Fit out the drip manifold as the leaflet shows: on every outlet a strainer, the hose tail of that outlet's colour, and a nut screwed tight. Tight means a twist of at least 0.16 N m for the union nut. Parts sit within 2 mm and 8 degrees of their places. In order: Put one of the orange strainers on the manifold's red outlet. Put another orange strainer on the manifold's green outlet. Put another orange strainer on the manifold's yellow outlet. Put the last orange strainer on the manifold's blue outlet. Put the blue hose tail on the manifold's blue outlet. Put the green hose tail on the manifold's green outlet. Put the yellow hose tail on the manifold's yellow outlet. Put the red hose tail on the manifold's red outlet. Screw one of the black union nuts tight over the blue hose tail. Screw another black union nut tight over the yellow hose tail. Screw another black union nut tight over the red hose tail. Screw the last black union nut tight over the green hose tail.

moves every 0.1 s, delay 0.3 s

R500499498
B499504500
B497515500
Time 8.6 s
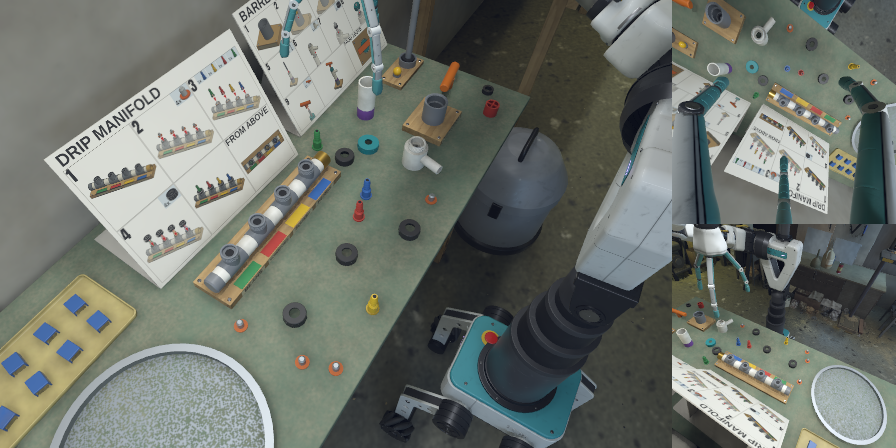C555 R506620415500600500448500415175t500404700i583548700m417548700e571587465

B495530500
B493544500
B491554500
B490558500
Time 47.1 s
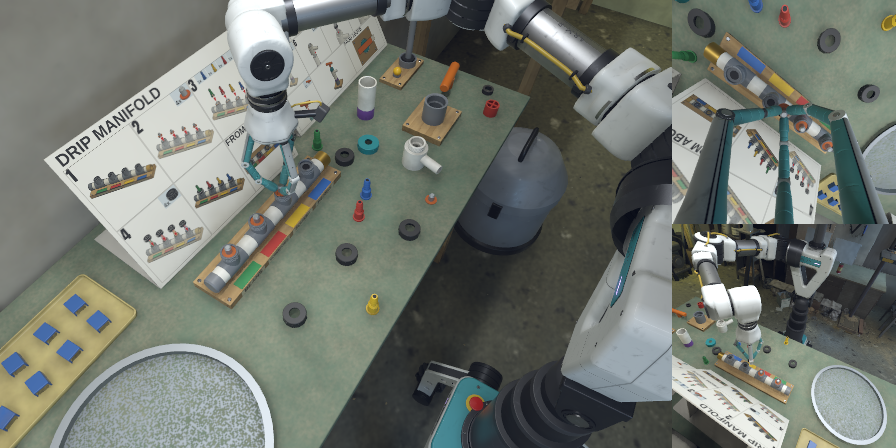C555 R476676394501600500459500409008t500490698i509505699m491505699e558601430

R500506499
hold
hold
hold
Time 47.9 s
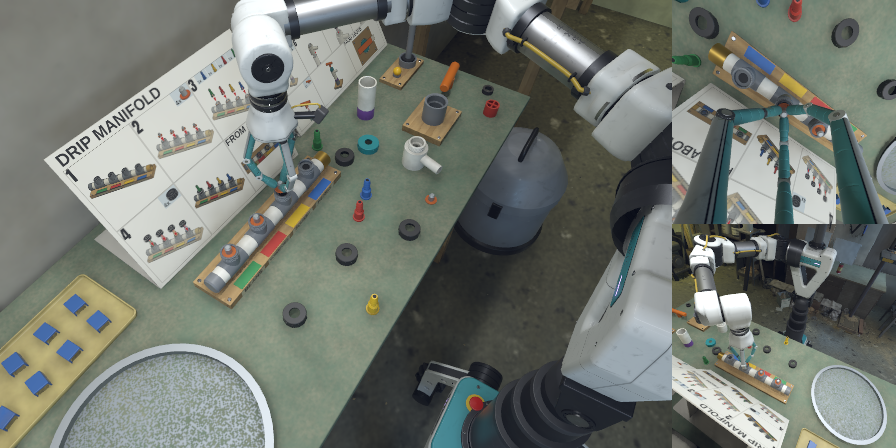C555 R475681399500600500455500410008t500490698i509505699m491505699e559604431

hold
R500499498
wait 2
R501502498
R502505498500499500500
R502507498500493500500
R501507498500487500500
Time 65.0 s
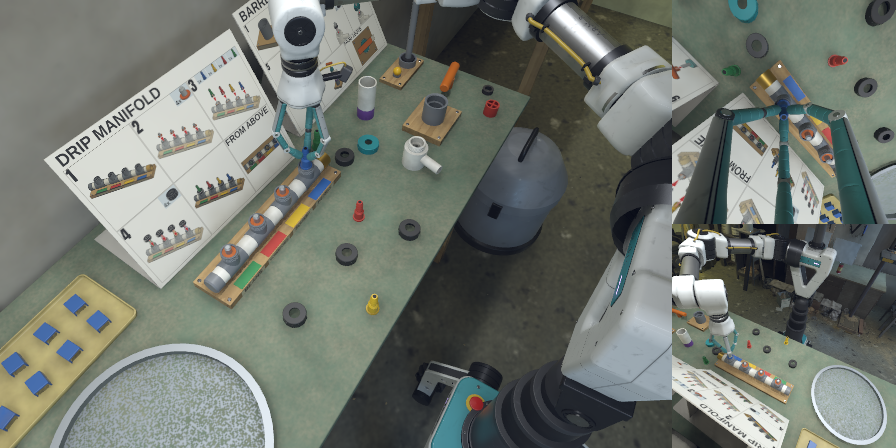C555 R487678416500600500482500402010t500488699i510506700m490506700e573603440

R501476502500504500500t500494500i506503500m494503500
R502471509500506500500m494503500
R504478525500507500500i504502500
R507492540500507500500
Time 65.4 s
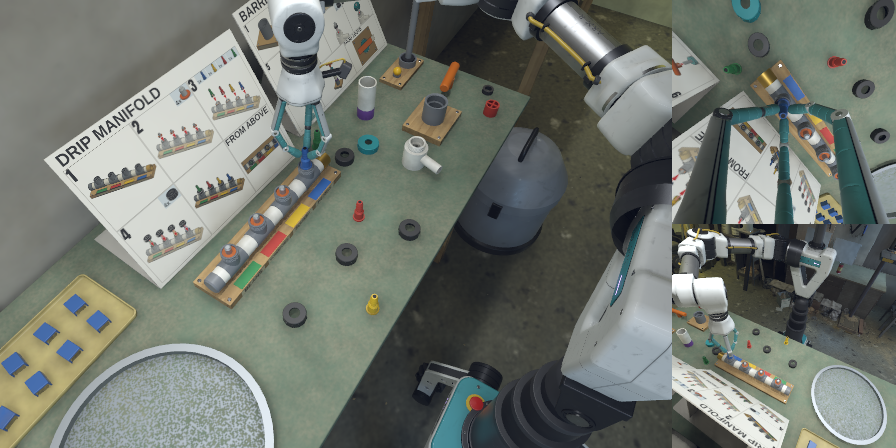C555 R487676416500600500483500401016t500485699i512507699m488507699e573603440

R509508551500507500500
R509519553500507500500t500500501
R508526549501507500500
R507529543501507500500
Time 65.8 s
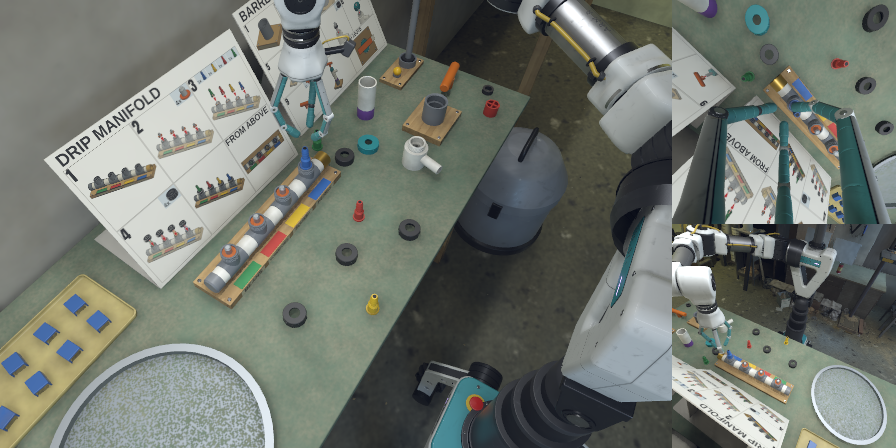C555 R488670423500600500477500403026t500481699i517510700m483510699e575600441

R506529533501506500500
R504527523501505500500
R503521512
R501514505e500504500
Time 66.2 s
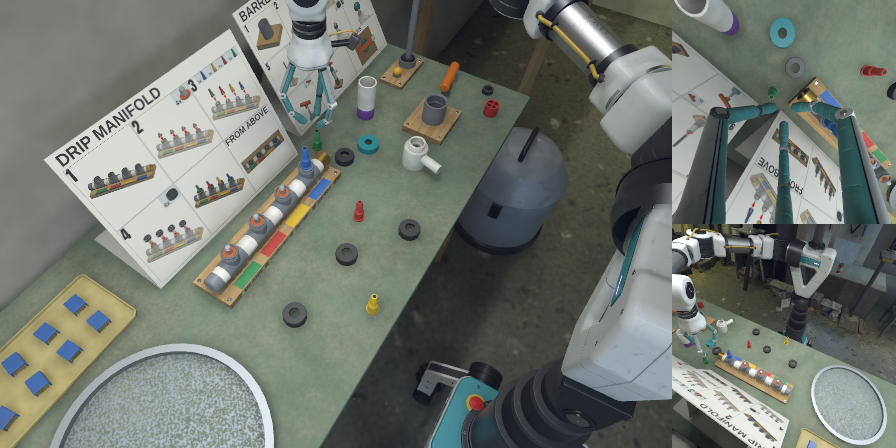C555 R491679442500600499468500405026t500481700i517510700m483510699e580605443

R501507500
hold
R500500498
hold
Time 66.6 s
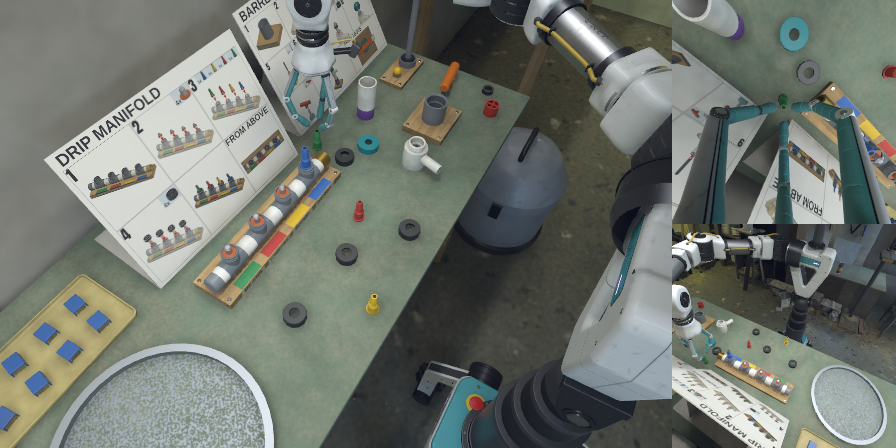C555 R492686447501600500465500406026t500481700i517510700m483510699e581608444

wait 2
R501503499
R501509499
R501515499
R500517499
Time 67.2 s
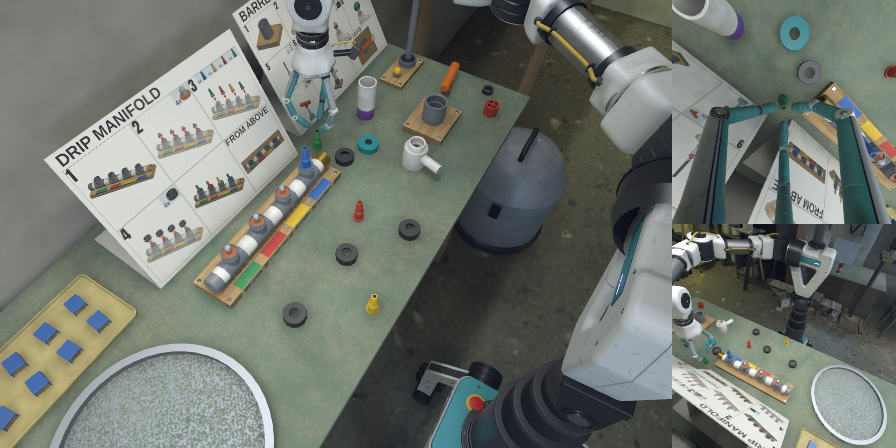C555 R492687447500600500465500406026t500481700i517510700m483510699e581608444

R500516499
R500514498
R501510498
R501507498
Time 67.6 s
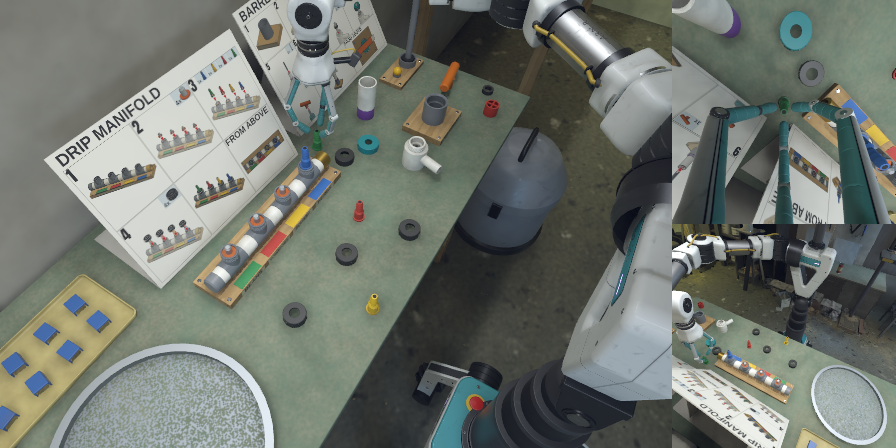C555 R492691447501600500465500406026t500481700i517510700m483510699e580610444

hold
hold
hold
hold
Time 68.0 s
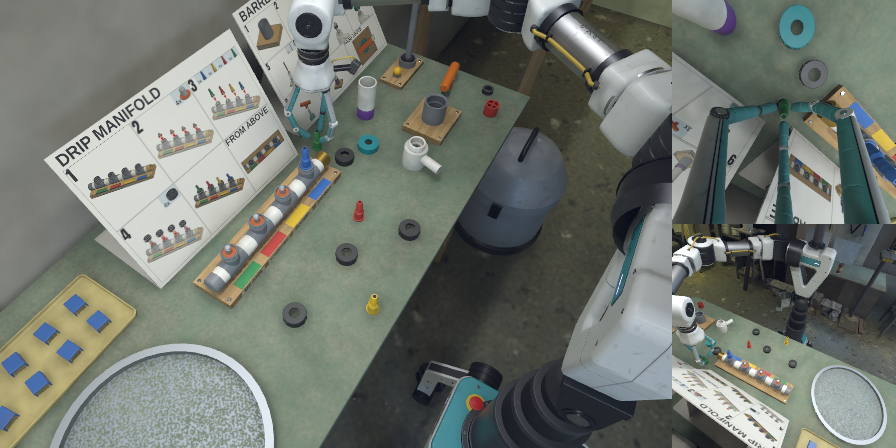C555 R492696447501600500465500406026t500481700i517510700m483510699e580612444

R500499499500502500500t500506500i496497500m504498500
R500499499500503500500
R500499499500504500500t500506500i496498500
R500498498500504500500t500506500i495498500m504498501
R501498498500505500500t500506500i495498500
R501497498500504500500t500506500i496497500m504498500
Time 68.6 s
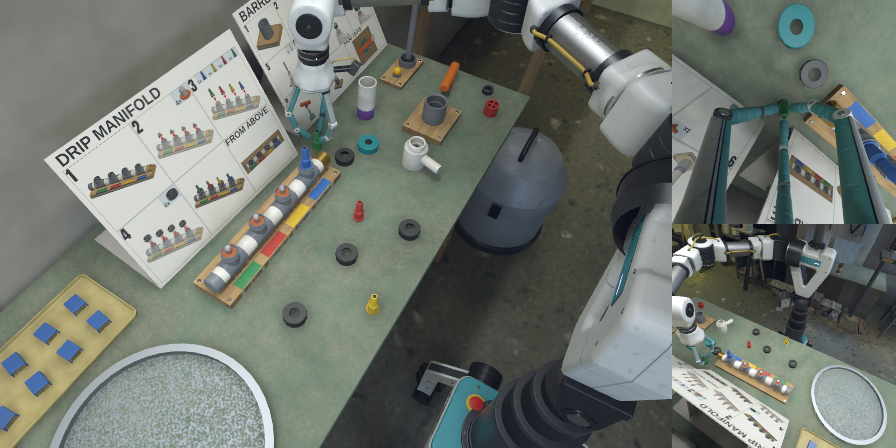C555 R492696447500600500463500407018t500485700i514508700m486508699e580612444

R501492499t500503499i498498499m503498499
R500485498t500506497i492495496m509495496
R498474493t500510495i487492494m514491494
R495465486t500511496i485492494m515491494
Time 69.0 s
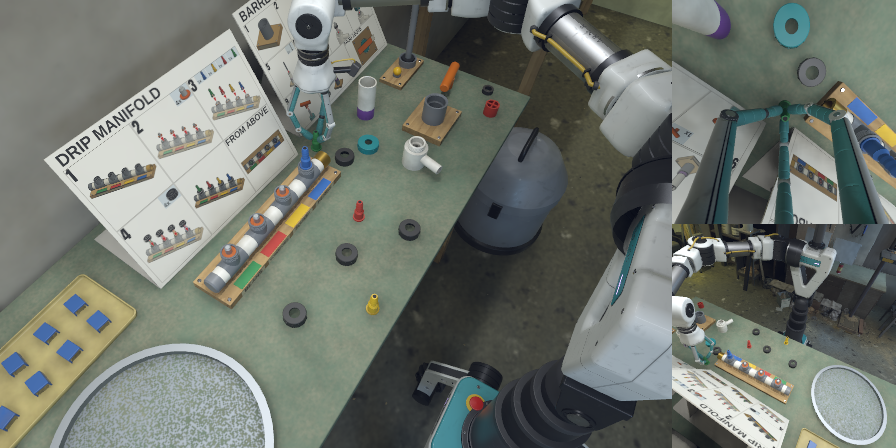C555 R492696447501600500459500409010t500491700i510506700m488507700e580612444

R489458474500499500500
R484456464
R480459454500498500500
R477463448
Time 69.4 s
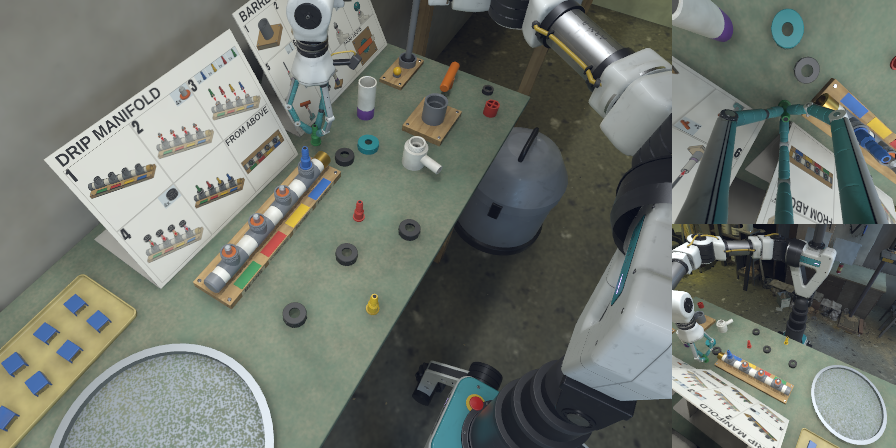C555 R491689445500600500458500409008t500493699i510505699m489506700e580609444

R475468443
R474472441500499500500
R474477440
R474480440500498500500
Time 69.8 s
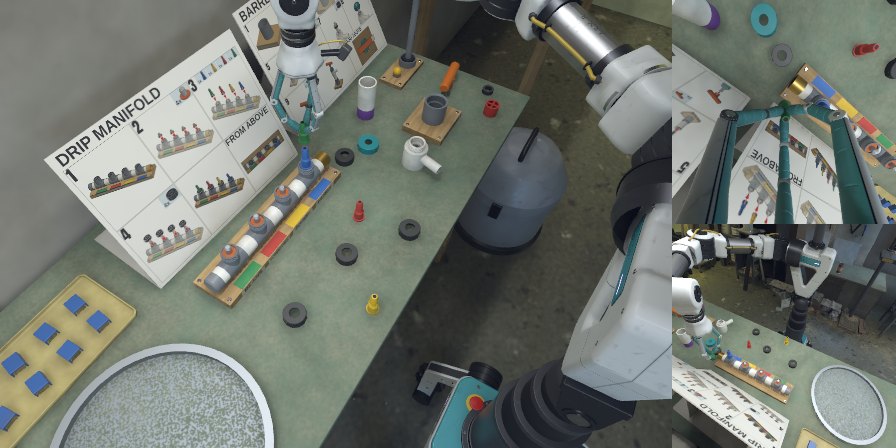C555 R486677434500600500459500409008t500493699i509505699m489506700e574603440

R473483439e464488472
R473485438e464491470
R473488438500499500500e463492467
R473490437
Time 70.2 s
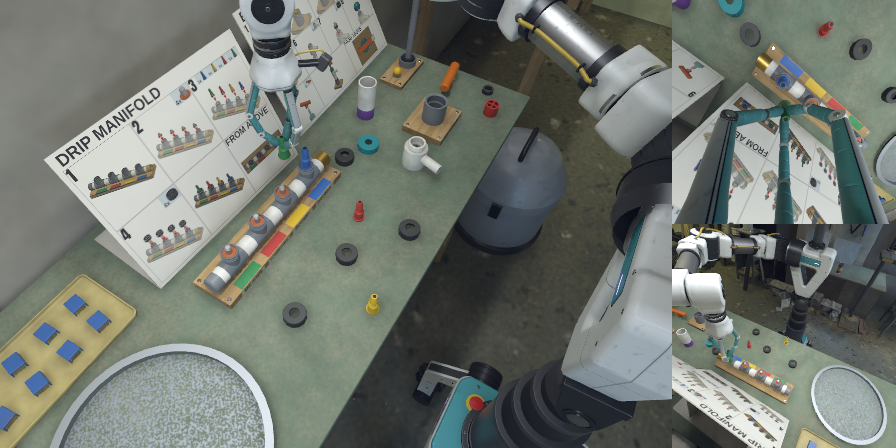C555 R477668415500600500460500408008t500493699i509505699m489506700e563599433

R473494437500498501500
R472498437i485494494
R474503440
R476508445500499500500
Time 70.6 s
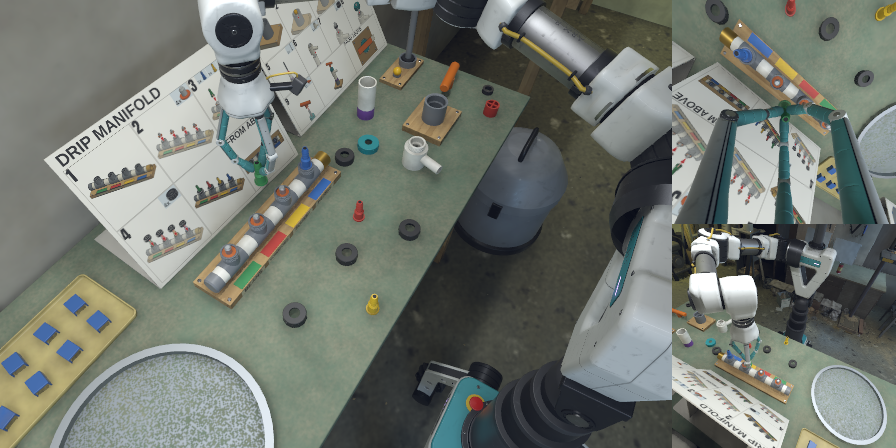C555 R467663392501600500462500408008t500493699i509505699m489506700e550596422

R482515457
R487519469500499501500
R493518482500499501500t500509496m516493493
R497514491
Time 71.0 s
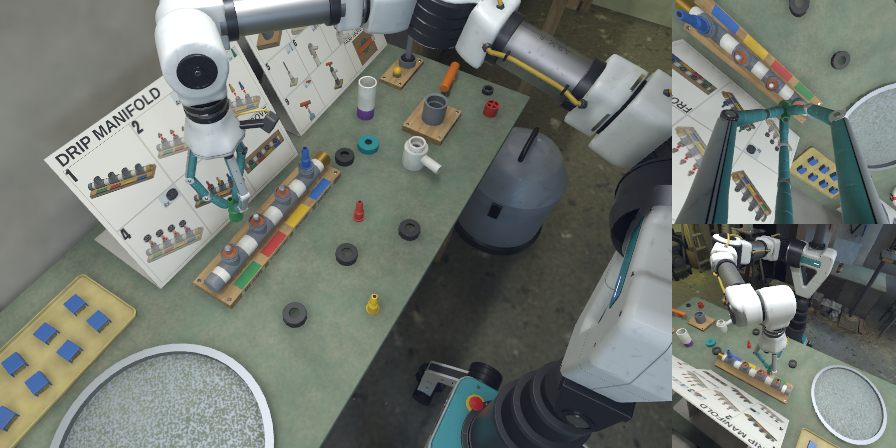C555 R459664374500600500463500407008t500493699i509506699m489506700e539596408

hold
hold
R501500499
hold
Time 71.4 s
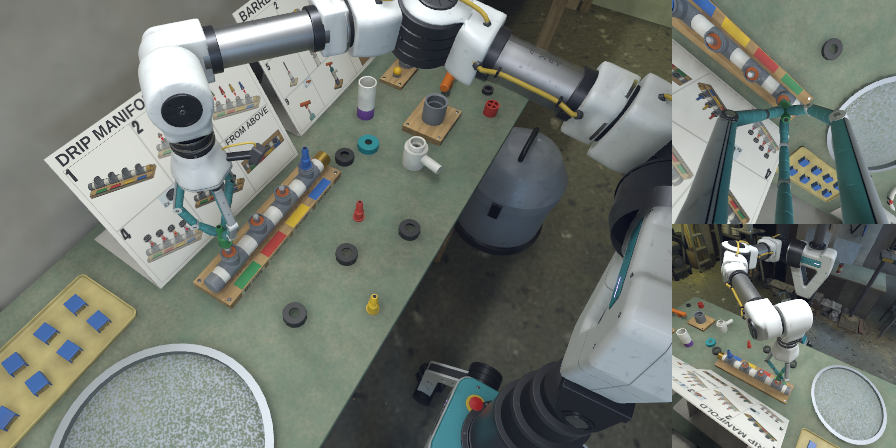C555 R454670364500600500464500407007t500493698i509506699m489507699e535599403

hold
Rt500508498
hold
R501503500
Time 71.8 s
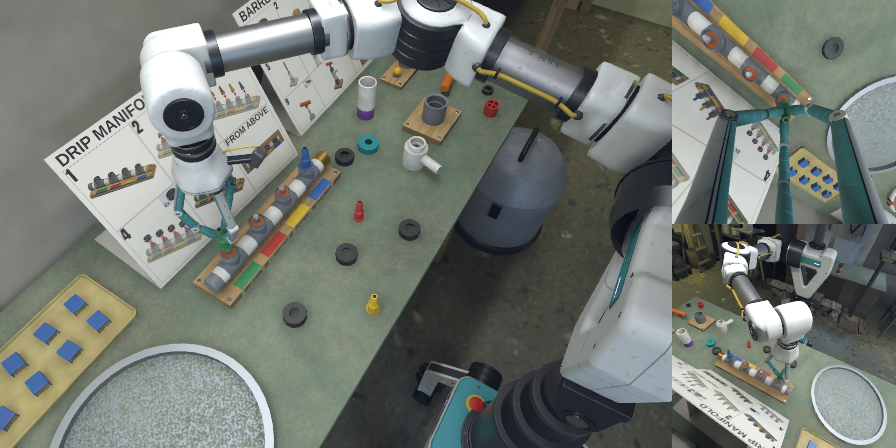C555 R454671364500600500464500407007t500493698i509506699m489507699e535600403

R501508501
R501512501
R501513500500499500500
R501512499500493500500
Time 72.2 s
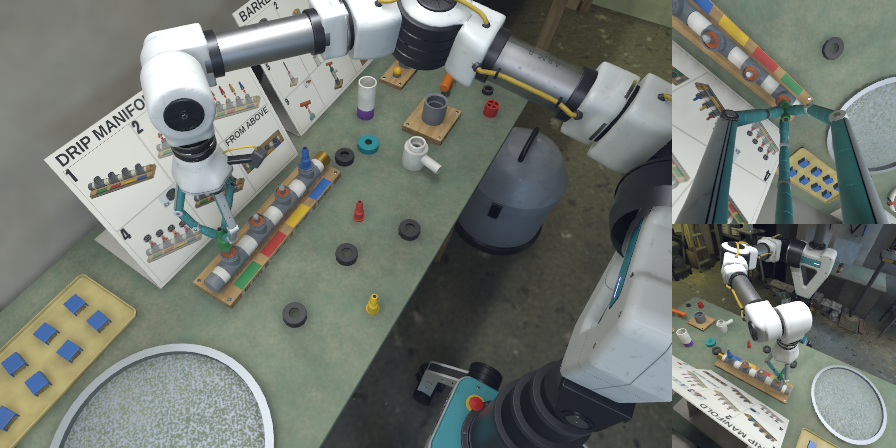C555 R454671364500600500464500407008t500493699i509506699m489507699e535600403

R500510498500487500500
R500507499500482500500
R500505499500481500500
R500502499501486500500
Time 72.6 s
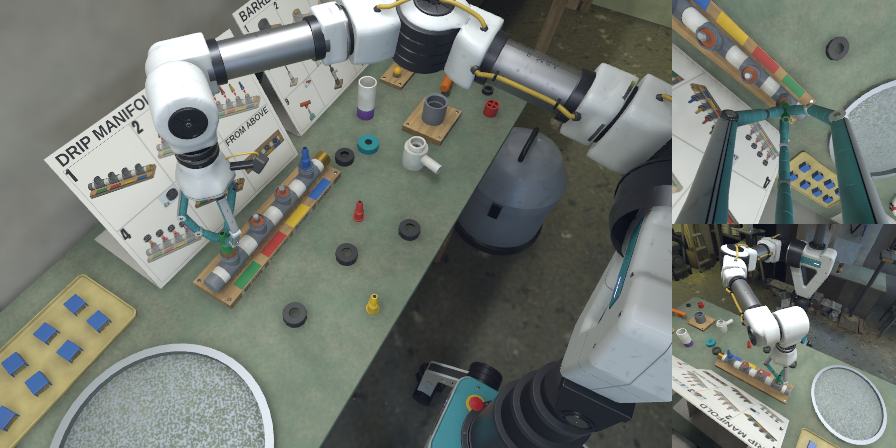C555 R454676365500600500466500406008t500493699i509506699m489507699e535602404

hold
hold
R501499498500499500500
Rm516494494
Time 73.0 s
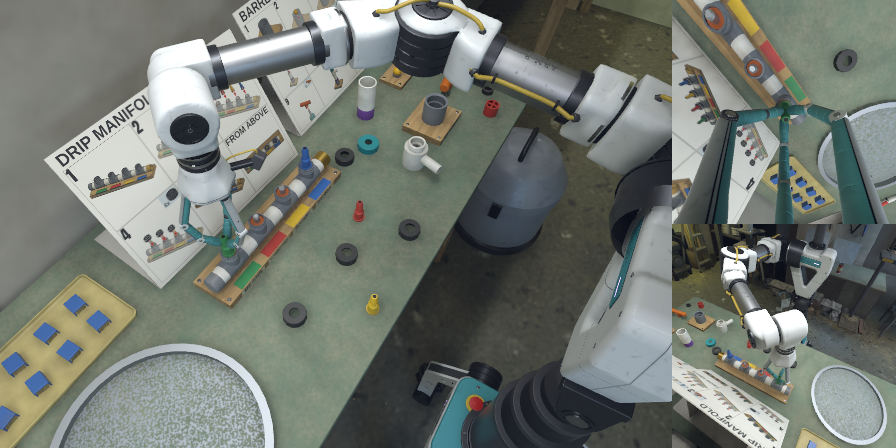C555 R454678365500600500486500401008t500493699i509506699m489507699e535604404

hold
Rt500506498i489495496m512496496
R500500499500499500500t500502499i497499499m503499499
R500500499500497500500t500499500i501500500m499500500
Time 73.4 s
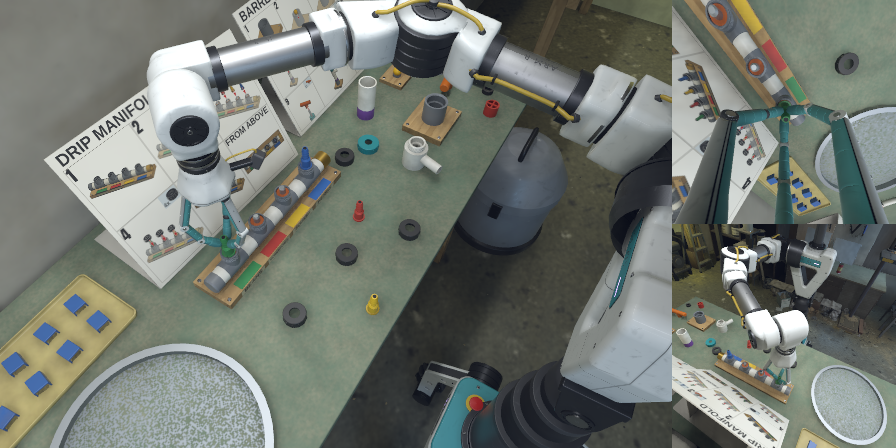C555 R454678365500600500488500401008t500493699i509506699m489507699e534604404

R500500499500496500500t500498500i501501500m499500500
R501498498500495500500t500498500i501501500m499501500
R501492498500496500500t500498500i502501500m498501500
R501484499500495500500t500492500i505503500m495503500
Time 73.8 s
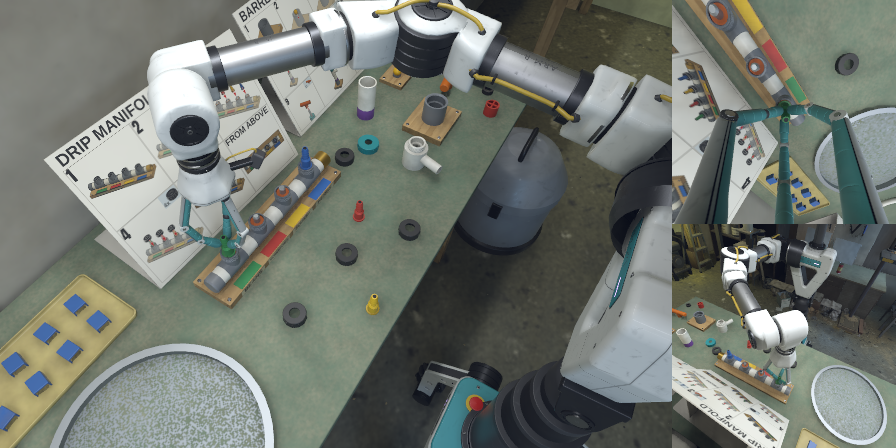C555 R454678365500600500489500401010t500492699i510507699m488507700e534604404

R502472499500495500500t500491500i506503500m494503500
R507465497500494500500t500493500i504502500m497502500
R525468491500493500500
R544479485500492500500m501499500
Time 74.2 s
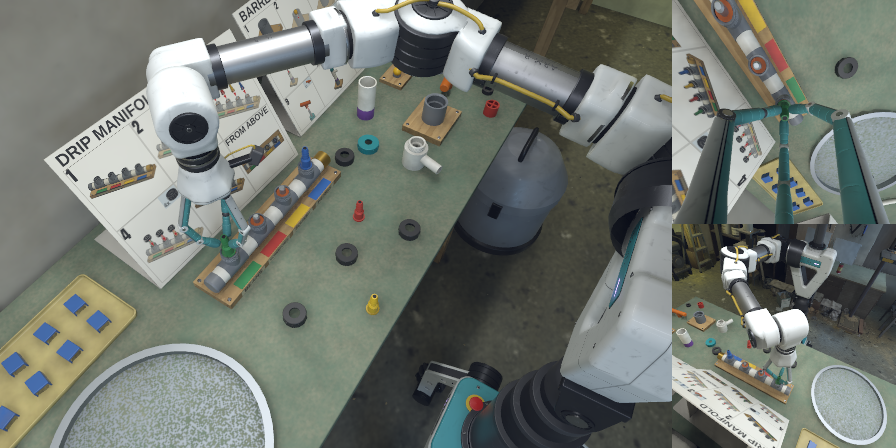C555 R454676365500600500495500400017t500487699i513508699m485509700e535603404

R558491482501492500500
R563500480500493500500
R564507479500493499500
R564511479500493499500
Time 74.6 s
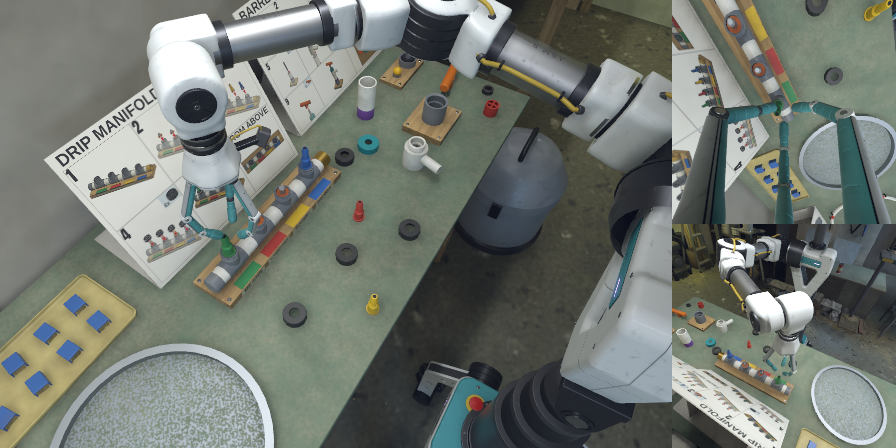C555 R461667363500600500503500400027t500481699i517510699m482510700e538597408

R564514479500492499500
R564516479500492499500
R563518479500492499500
R561520480500493499500e514506515
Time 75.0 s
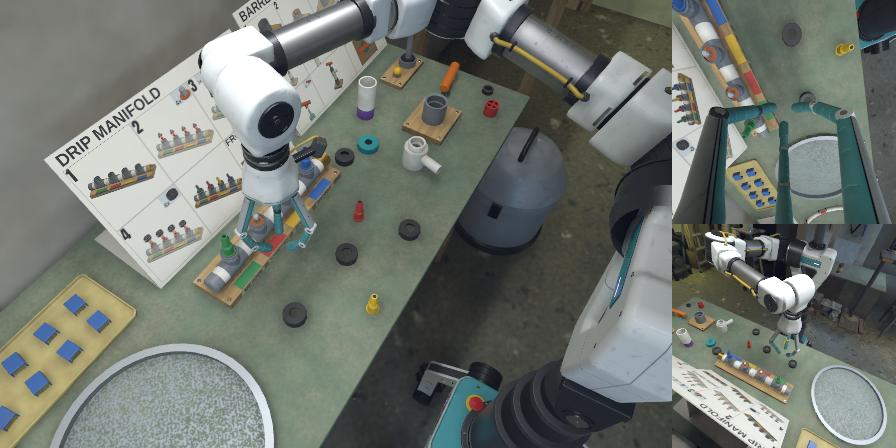C555 R481668357499600500511500401027t500481699i517510699m483510700e546596418

R558523482500493498500e511507512
R552525483499493498500
R541525486499493499500
R529524490
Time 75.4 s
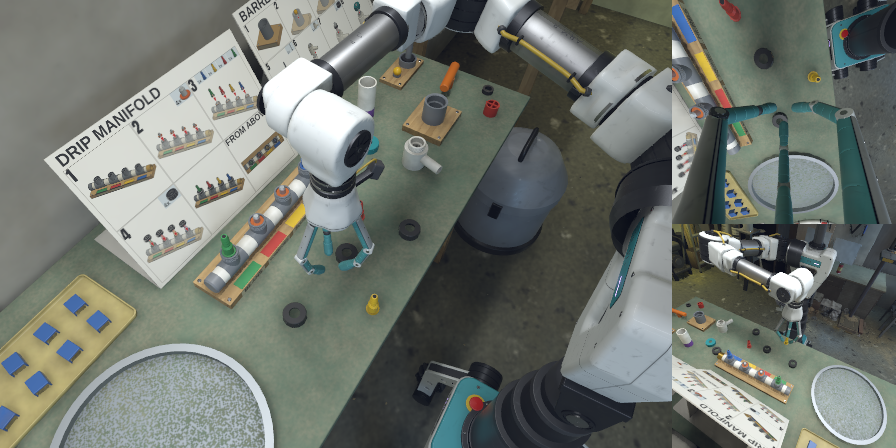C555 R503674350499600501520501402026t500481699i517510699m483510700e552598424

R517519494500497499500
R508514496
R503508497
hold
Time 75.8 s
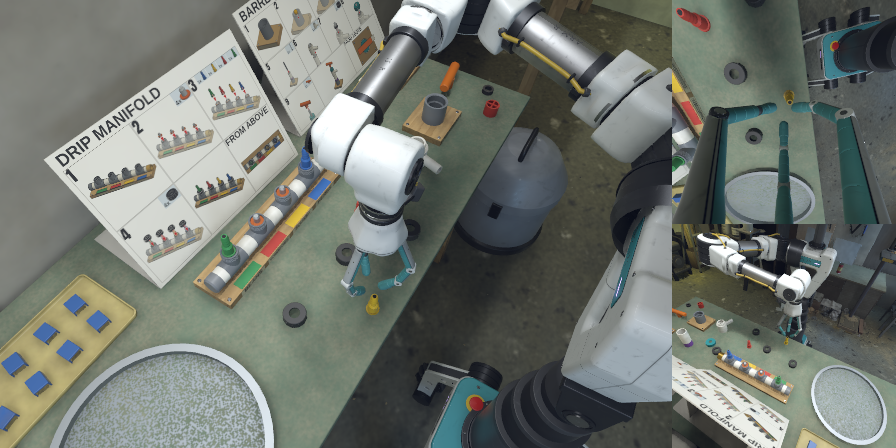C555 R516682346499600500527500404026t500481699i517510699m483510700e554601426

hold
R500499499
hold
hold
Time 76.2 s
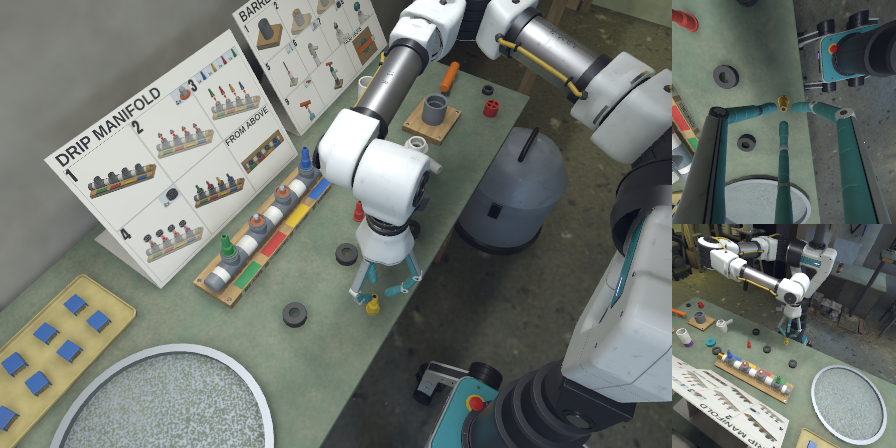C555 R520687345500600500528500404026t500481699i517510699m483510700e553603426

hold
R499504498
R498510498
R498515497
R499518498
R500517498
R500515499
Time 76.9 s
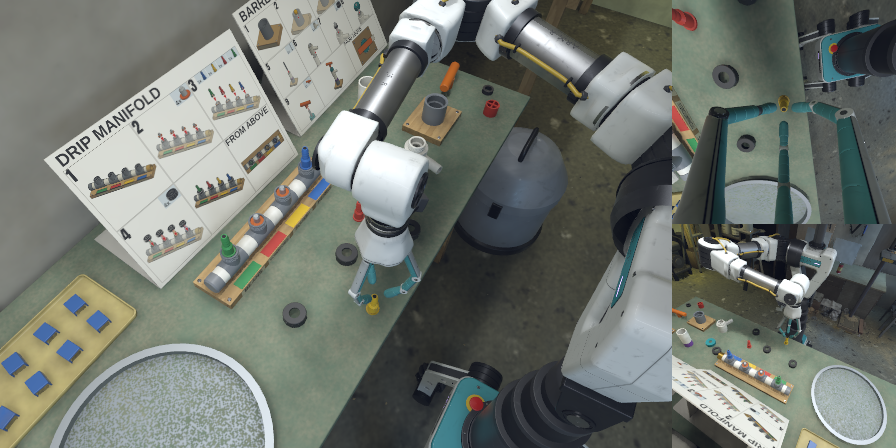C555 R519688345500600500528500404026t500481699i517510699m483510700e553604426

R500511498
R501507498
hold
R500501499
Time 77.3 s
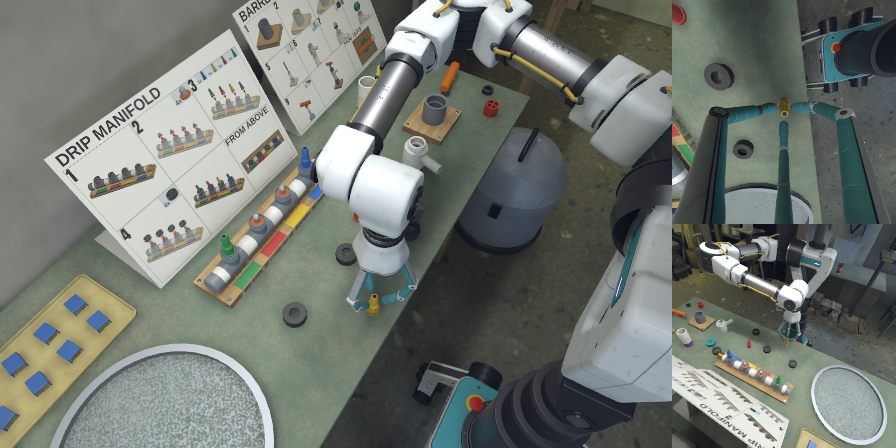C555 R519694345500600500528500404026t500481699i517510699m483510700e552608426

hold
hold
hold
R501499499500501500500t500502500i498498500m503499500
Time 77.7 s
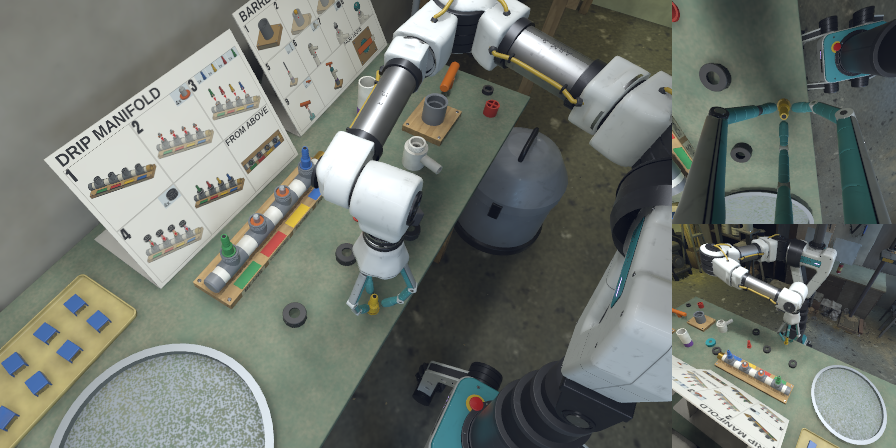C555 R519696345500600500528500404026t500481699i517510699m483510700e551609425

R501499499500503500500t500504500i496497500m505498500
R501499499500504500500t500504500m505498500
R500499499500504500500t500504500i496497500m504497500
R500499499500504500500t500504500i496497500m504497500
R500498499500505500500t500504500i496498500m504497500
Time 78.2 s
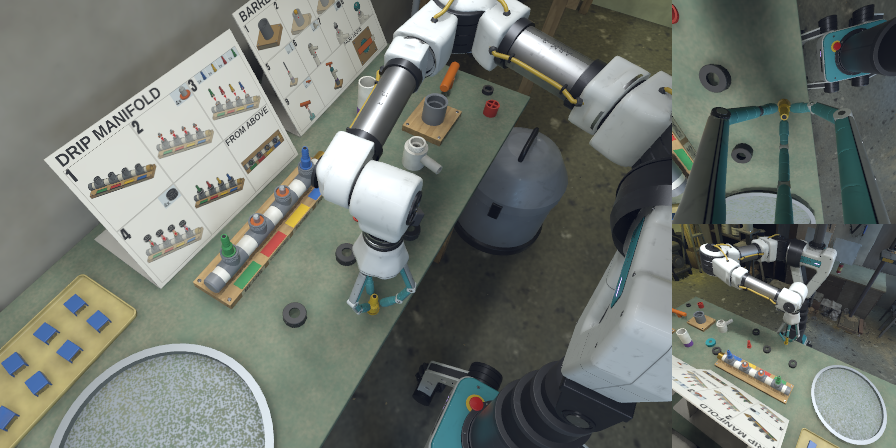C555 R519696345500600500527500404020t500484699i514508699m486508700e552609426

R500493499500506500500t500504500i496498500m505498500
R499487500501507500500t500502500i497499499m503498499
R494479506501510500500t500505498i492495496m508495496
R487473515500512500500t500509496i487492494m513492494
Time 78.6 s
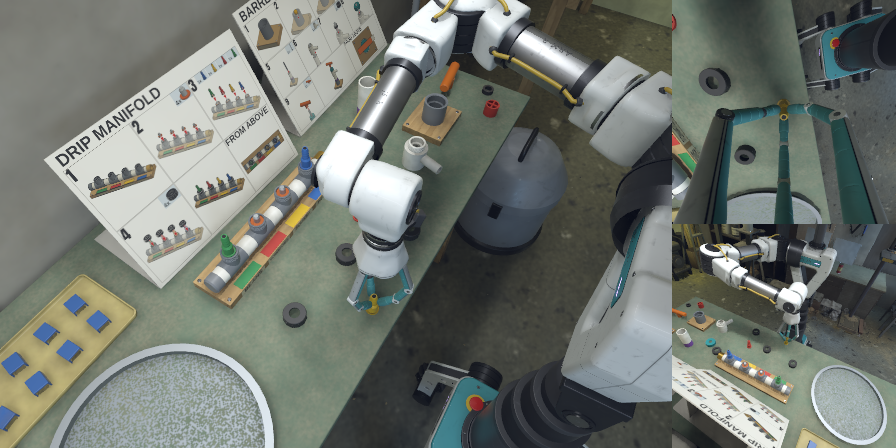C555 R519696345501600500522499402011t500488700i510506700m490506700e552609426

R478469526500513500500t500510496i486492494m514492494
R472468535500514500500t500510496e520484514
R467469541500514500500
R465471543500514500500
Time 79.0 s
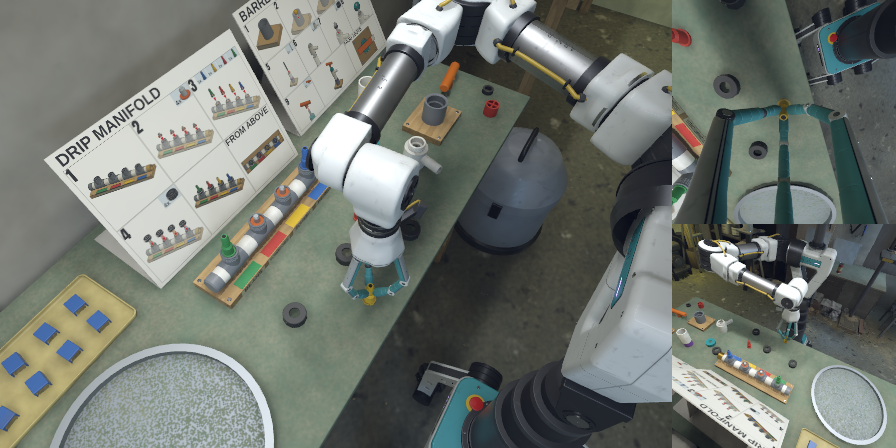C555 R516689348500600500510500401008t500489699i509505699m491505699e553606427

R464473545501514501500
R463475545501514501500
R463477546501514500500
R462478546500514500500
